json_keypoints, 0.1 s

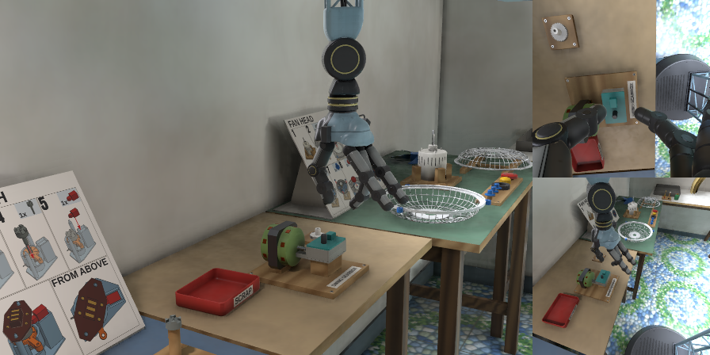R 493 -252 165, 0 1 -100, -99 14 0, 40, tips 0 -34 176, 30 121 160, 0 30 178, -30 121 160. Camera -22 808 480, 54 -81 -23, -84 -55 -2
{"arm": {"points": [493.3, -253.3, 285.0, 522.7, -256.4, 164.9, 463.3, -248.3, 165.1], "thumb": [0.0, -33.7, 175.6], "index": [30.3, 121.1, 160.3], "middle": [0.0, 29.6, 177.6], "ring": [-30.3, 121.1, 160.2]}}

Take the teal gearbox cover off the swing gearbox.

{"arm": {"points": [505.0, -242.8, 274.8, 536.4, -242.2, 155.0, 474.8, -241.3, 154.7], "thumb": [0.0, -33.1, 175.7], "index": [30.3, 126.1, 156.2], "middle": [0.0, 31.9, 178.3], "ring": [-30.3, 126.1, 156.2]}}
